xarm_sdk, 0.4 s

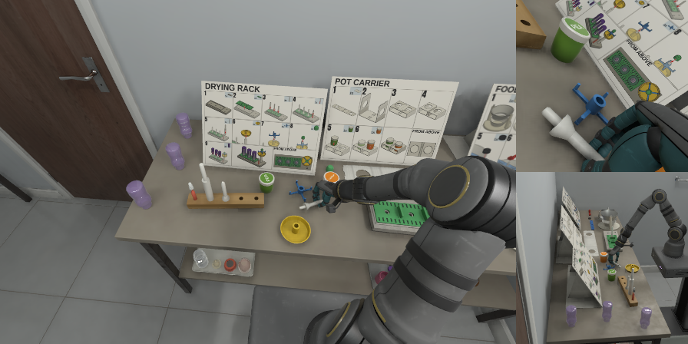R 465 3 13, -5 11 -99, 90 43 0, 12, tips 13 26 104, 18 49 106, 3 51 105. Base. Head 5 50. Camera 16 165 680, 64 6 -77, 9 -100 0
arm.set_servo_cartesian([464.8, 3.2, 12.9, 179.8, -6.8, 115.7])
arm.set_gripper_position(125)
arm.move_thumb(12.8, 25.6, 104.4)
arm.move_index(17.5, 48.7, 105.6)
arm.move_middle(3.4, 51.3, 104.9)
base.move(0.0, 0.0, 0.0)
head.move(5.0, 50.0)

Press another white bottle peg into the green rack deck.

arm.set_servo_cartesian([464.3, 3.2, 11.7, 179.9, -6.9, 115.8])
arm.set_gripper_position(0)
arm.move_thumb(12.7, 28.1, 103.8)
arm.move_index(17.7, 45.2, 104.9)
arm.move_middle(3.4, 49.7, 104.9)
base.move(0.2, 0.1, 0.0)
head.move(5.0, 50.1)
